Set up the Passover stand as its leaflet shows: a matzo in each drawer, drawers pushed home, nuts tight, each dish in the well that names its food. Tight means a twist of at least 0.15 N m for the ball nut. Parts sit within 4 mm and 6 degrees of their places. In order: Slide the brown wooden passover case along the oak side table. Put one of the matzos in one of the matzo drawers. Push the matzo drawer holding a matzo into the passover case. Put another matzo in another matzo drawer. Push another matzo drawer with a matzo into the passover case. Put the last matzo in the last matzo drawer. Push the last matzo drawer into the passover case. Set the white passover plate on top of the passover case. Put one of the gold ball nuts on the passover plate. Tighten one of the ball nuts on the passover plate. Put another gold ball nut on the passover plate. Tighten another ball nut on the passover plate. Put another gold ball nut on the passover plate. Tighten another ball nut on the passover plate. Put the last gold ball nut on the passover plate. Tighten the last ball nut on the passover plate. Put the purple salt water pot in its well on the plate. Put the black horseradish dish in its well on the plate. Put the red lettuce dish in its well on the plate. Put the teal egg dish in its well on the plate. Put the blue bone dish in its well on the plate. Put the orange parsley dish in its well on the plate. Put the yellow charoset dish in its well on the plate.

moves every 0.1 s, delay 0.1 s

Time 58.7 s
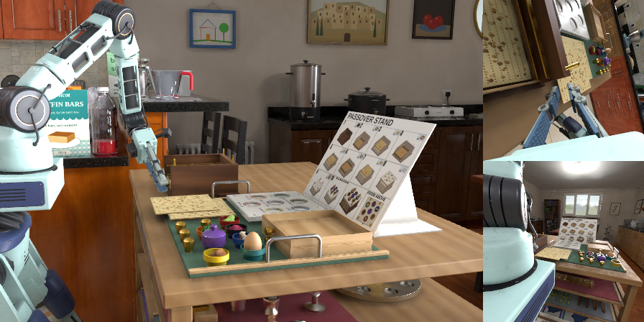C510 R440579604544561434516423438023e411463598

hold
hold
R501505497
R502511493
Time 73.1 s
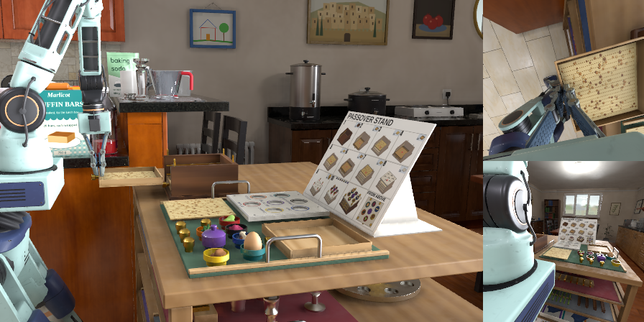C510 R388574628505600502596495529003e398439569

hold
R507500501
R513501502
R513501502
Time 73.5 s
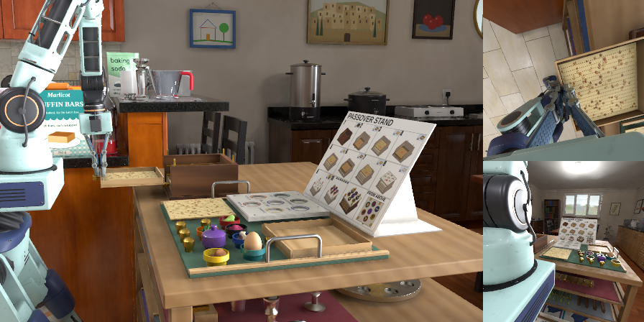C510 R390574628505600501596495529003e399440569

R509500501
R507500501
R508500500
R507500498
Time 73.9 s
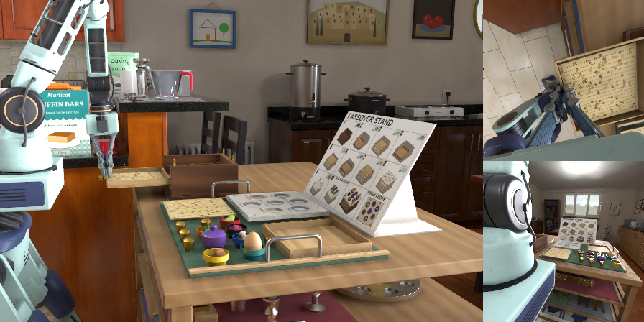C510 R394575629505600502596495529003e401441569

R504500496
R504499497
R507499499499500498500
R511500503
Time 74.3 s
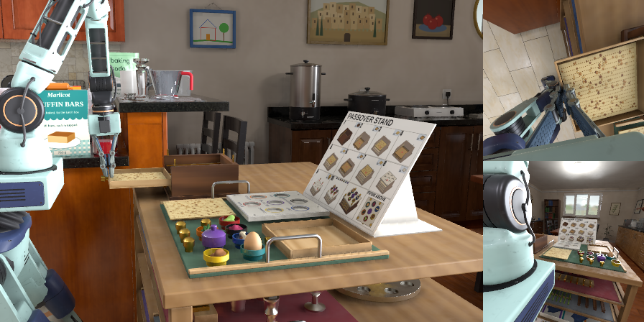C510 R396575628505600501596495529004e402441568

R513500507500501499500
R514500510501502499500
R514500511501502499500
R510499508
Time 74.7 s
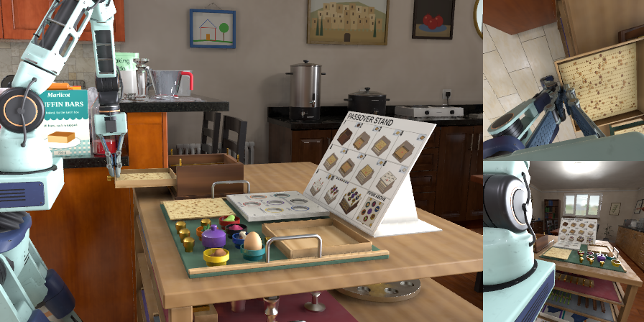C510 R400575631505600500596495526004e404442569

hold
hold
hold
R495500500e499499500
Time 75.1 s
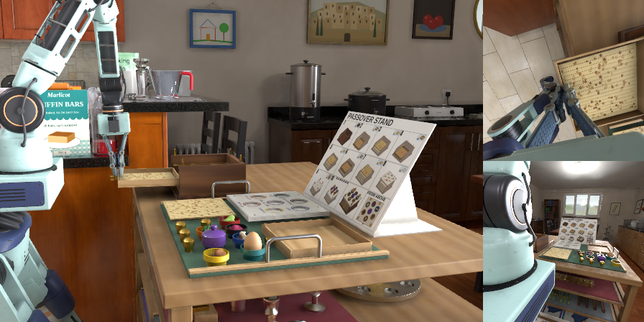C510 R402575632505600501597495526003e406443570

R489500499500500498500
R484500497500501499500
R485499497
R492499498
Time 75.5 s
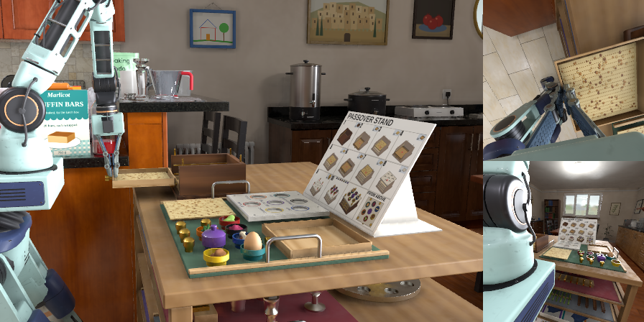C510 R397575631506600501597494525003e404442571

hold
hold
hold
R498498496500497499500
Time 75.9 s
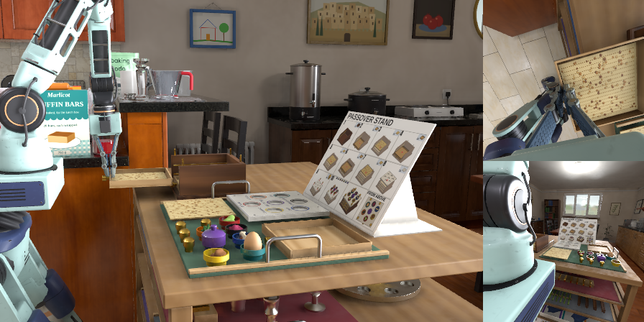C510 R396575631506600501597494525003e403442571

R497497493500495499500
R498498494500496499500
hold
hold
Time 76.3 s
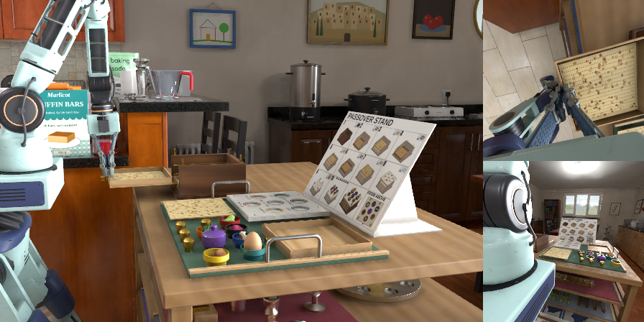C510 R395574629506600501595494530003e402441569

R500499500
R501499500
R504500502
R507500503500500500500
R508500504
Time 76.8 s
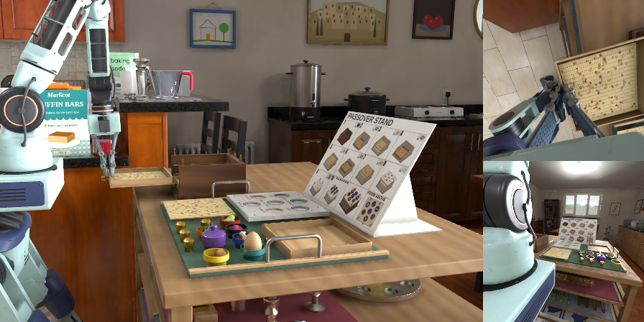C510 R396575629506600501595494530003e403441569

R508499504
R507499503
R507500502
R508500502
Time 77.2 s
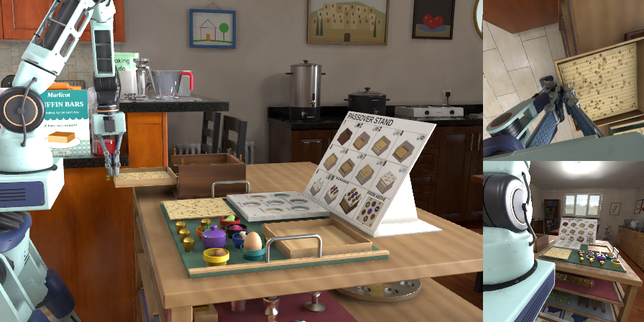C510 R399575631505600501595494530003e405442569

R508499502
R505499499
R504499496
R505499497
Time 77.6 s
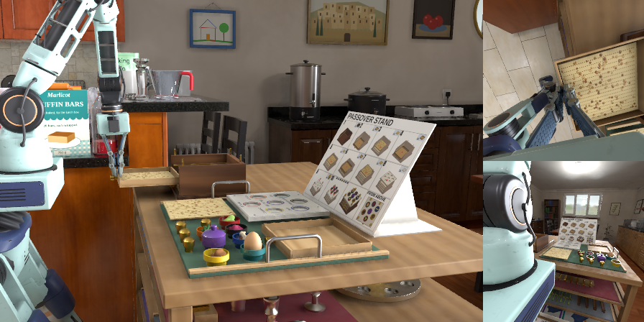C510 R401575631505600501595495531003e406443569

R507499500500502499500
R511499504500503499500
R514500507500504499500
R515500509500505499500
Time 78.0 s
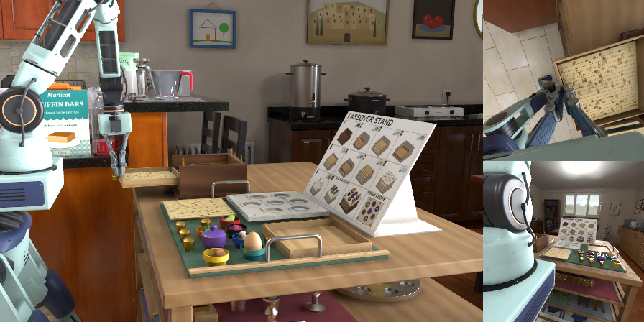C510 R404575631505600501595495531004e407443568

R514499510500505499500
R510499507
hold
hold
